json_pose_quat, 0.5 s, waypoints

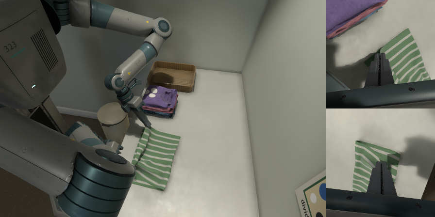R 430 -133 56, 58 3 -82, -82 3 -58, 2. L 436 101 54, 49 -8 -87, 77 -43 47, 2. Base. Camera 623 -424 772, -14 66 -74, 98 19 -1
{"right": {"position": [0.430, -0.133, 0.056], "rotation": [0.226, -0.665, 0.682, -0.202], "gripper": 0.002}, "left": {"position": [0.436, 0.101, 0.054], "rotation": [0.168, 0.822, 0.509, 0.192], "gripper": 0.002}, "base": [0.000, 0.000, 0.000]}

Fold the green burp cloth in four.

{"right": {"position": [0.429, -0.134, 0.053], "rotation": [0.223, -0.665, 0.683, -0.204], "gripper": 0.001}, "left": {"position": [0.435, 0.100, 0.052], "rotation": [0.169, 0.822, 0.509, 0.194], "gripper": 0.000}}
